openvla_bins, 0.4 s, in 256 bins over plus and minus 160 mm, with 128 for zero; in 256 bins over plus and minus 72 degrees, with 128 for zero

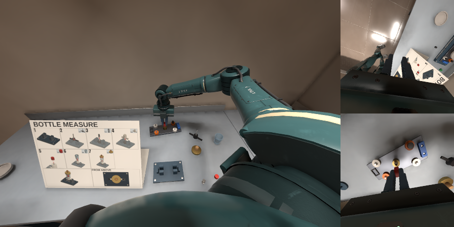R -34 57 683, 1 75 66, 100 3 -5, 11. L -560 159 173, 0 76 65, -22 -63 74, 24. Base. Head -35 41. Camera 569, 0 -75 -66

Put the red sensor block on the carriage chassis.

71 140 134 128 113 114 0 128 128 128 128 128 128 55 128 128 128 128 128
